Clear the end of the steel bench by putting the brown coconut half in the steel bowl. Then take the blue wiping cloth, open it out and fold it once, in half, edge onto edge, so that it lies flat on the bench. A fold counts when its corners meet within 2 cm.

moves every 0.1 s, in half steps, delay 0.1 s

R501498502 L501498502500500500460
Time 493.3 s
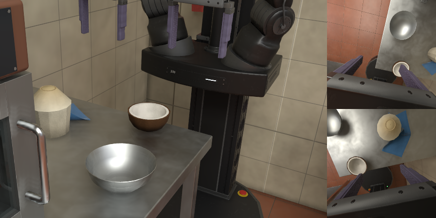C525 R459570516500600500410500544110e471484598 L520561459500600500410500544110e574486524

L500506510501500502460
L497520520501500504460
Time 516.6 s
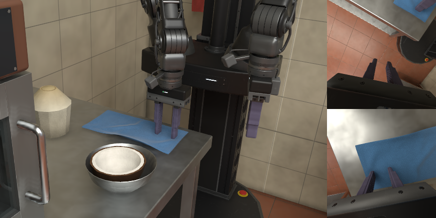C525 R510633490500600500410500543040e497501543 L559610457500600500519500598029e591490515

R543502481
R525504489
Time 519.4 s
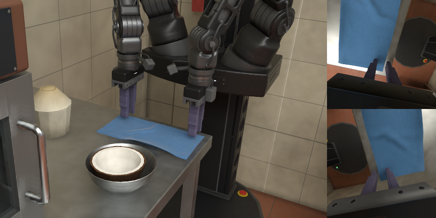C525 R478631516500600500456500410027e466494564 L528631492500600500544500590026e570492514

hold
L501500502
R502504503 L504504502
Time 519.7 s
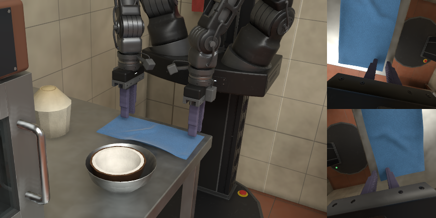C525 R478631517500600499456499410027e467494564 L528631492500600500544500590026e570492514

R501508504 L506508505
R501510504 L506510505
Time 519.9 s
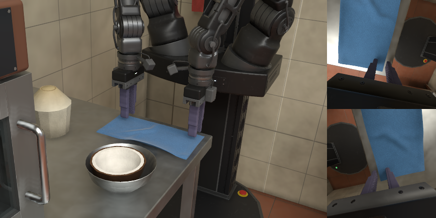C525 R478631517500600499456499410027e467494564 L528631492500600500544500590026e570492514

R501508502 L502508503
L501504502
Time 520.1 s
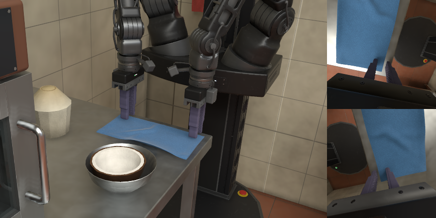C525 R478633517500600499456499410027e467494563 L529632493500600500544500590026e569493514

hold
hold
R501500502500500500473 L500500500500500500474
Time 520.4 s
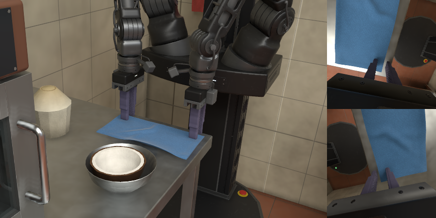C525 R478633517500600499456499410027e467494563 L529633493500600500544500590026e569493513

hold
hold
hold
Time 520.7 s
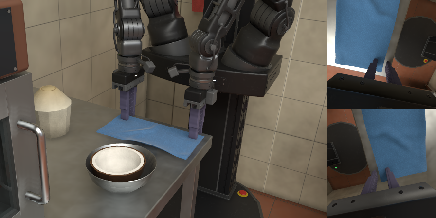C525 R478633517500600499456499410027e467494563 L529633493500600500544500590026e569493513

hold
hold
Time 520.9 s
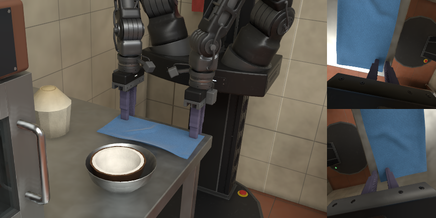C525 R478633517500600499456499410021e467494563 L529633493500600500544500590014e569493513

hold
hold
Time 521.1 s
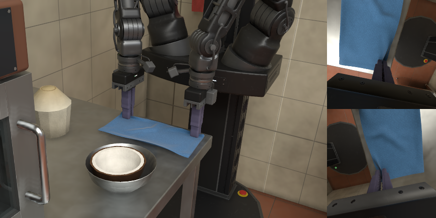C525 R478633517500600499456499410003e467494563 L529633493500600500544500590002e569493513

hold
hold
R496480491 L496478491
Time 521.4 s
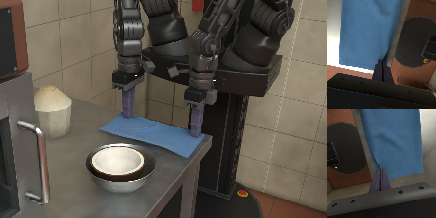C525 R478633517500600499456499410002e467494563 L529633493500600500544500590002e569493513

R490454480 L490454480
R485432469 L486432471
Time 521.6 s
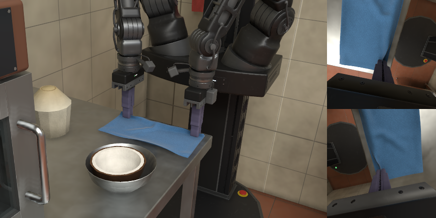C525 R478631516500600499456499410002e467494564 L528631492500600500544501590002e570492514

R483418463 L480418463498500501500
R482410459498500501500 L480410460494500502500
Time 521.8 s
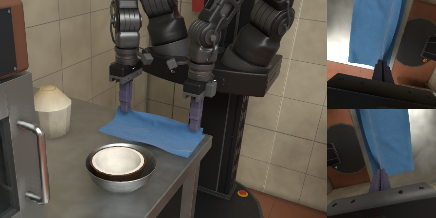C525 R476624513500600499456499410002e466492568 L527624488500600500544501590002e574490515

R480408460495500504500 L480408460491500504500
R482406461489500505500 L482406461483500507500
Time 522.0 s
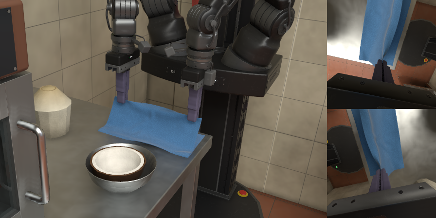C525 R474614508500600498456498410002e466490572 L525614484499600498544503590002e579488518

R482410461486500508500 L482412461475500511500
R479444458484500509500 L480444455472500513500
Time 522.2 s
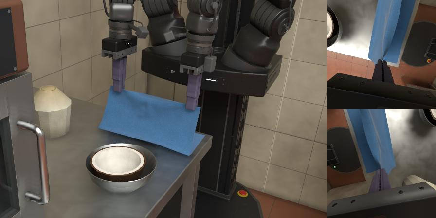C525 R472604503498600494456494410002e468488577 L522604479496600492544509589002e583486522

R477486448482500509500 L475486446471500514500
R473534440480500510500 L472534439469498515500
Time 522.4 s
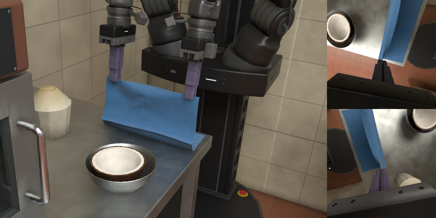C525 R469597499494599489456487411002e468487579 L520597474491598482543520588002e587485525

R472562441480500510500 L472562441469500515500e440508492
R478560454483500507500 L478560457475502513500
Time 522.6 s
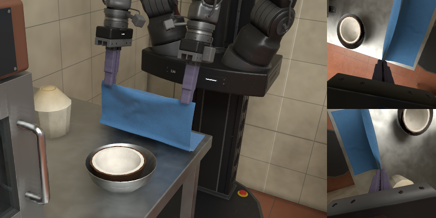C525 R466600492491598482457480412002e468488576 L517600467486595471541532585002e584485524

R485542469488500507500 L484542472480500510500
R489534475489500505500 L488536477484500509500
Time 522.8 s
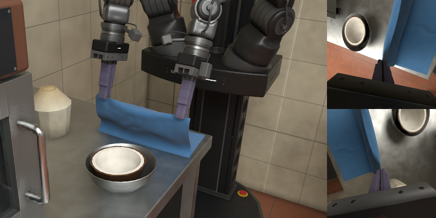C525 R463607486489596476457474413002e467491570 L514607462482591462540542581002e576486523

R489536475489500505500 L485538476486500508500
R488532477491500504500 L491546484491500504500
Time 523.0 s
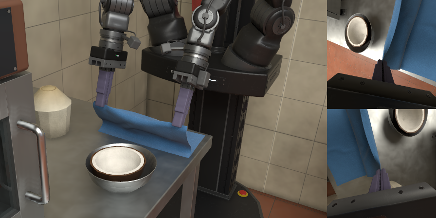C525 R462611483487595473458470414002e468492567 L513611459479588457538548579002e569487525

R490524483492500503500 L495530486492500503500e322564623
R494520485 L493506480488500504500e357574613
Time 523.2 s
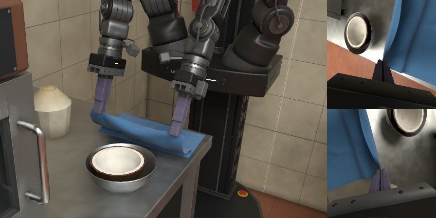C525 R461615480485594470458466416002e468493564 L512617457477586454537551577002e553490532

R494520485495500504500 L490502480486500505500e413562564
R494520485495500504500 L493516480491500504500
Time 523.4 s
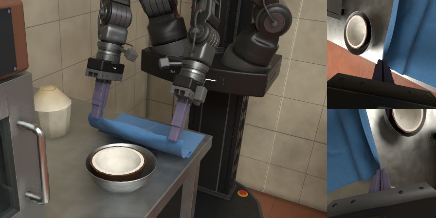C525 R460617478485594468459465416002e468495561 L511618455476584451537555575002e537498545

R494520485494500502500 L494520482491500504500
R494518485494500502500 L494520485491500504500e460546510
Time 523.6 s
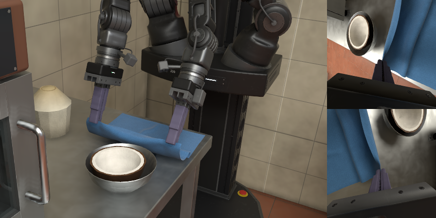C525 R459620477484593467459463417002e469496558 L510619452475582448536558573002e531503547

R489522478495500504500 L489524478491500504500e468542491
R480534455494500505500 L481536457494500505500e462558476
